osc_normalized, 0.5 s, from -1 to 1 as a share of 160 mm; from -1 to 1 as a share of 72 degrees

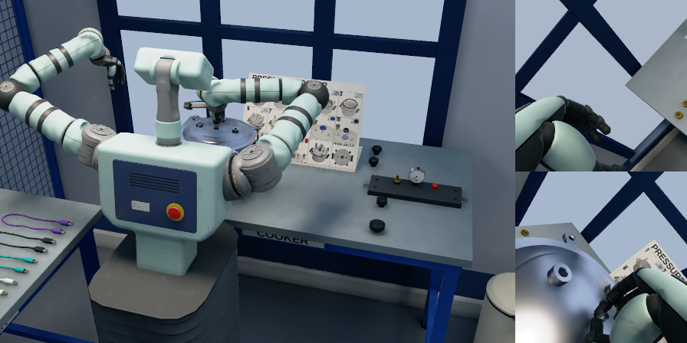R 406 1 1064, 6 1 -100, 99 15 6, 0, tips 14 30 91, 16 45 93, 6 38 53. L 465 378 1142, 0 0 -100, -100 0 0, 37, tips 13 -15 105, 20 -64 106, 5 -64 105. Base. Camera -1162 -621 1924, 81 26 -52, 29 -96 -1

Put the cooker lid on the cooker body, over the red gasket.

[0.000, 0.001, -0.067, 0.000, 0.000, 0.000, 1.00, 0.000, 0.000, 0.000, 0.000, 0.000, 0.000, 0.000, 0.000, 0.000, 0.000, 0.000, 0.000, 0.000, 0.000, 0.000, 0.09, 0.000, 0.000, 0.000, 0.000, 0.000, 0.000, 0.000, 0.000, 0.000, 0.000, 0.000, 0.000]
